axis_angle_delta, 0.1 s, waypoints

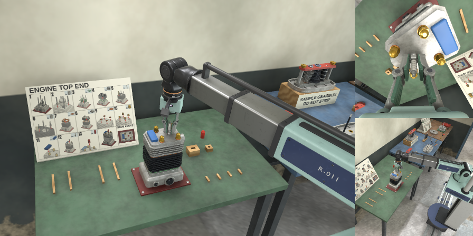R 720 258 231, -1 0 -100, 53 85 0, 16. Base. Camera -109 606 850, 77 -35 -54, -36 -93 8

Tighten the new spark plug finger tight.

position: -0.1 0.0 0.0; rotation: 0.04 -0.03 1.00 2.6; gripper: 0.8
base: 0.0 0.0 0.0
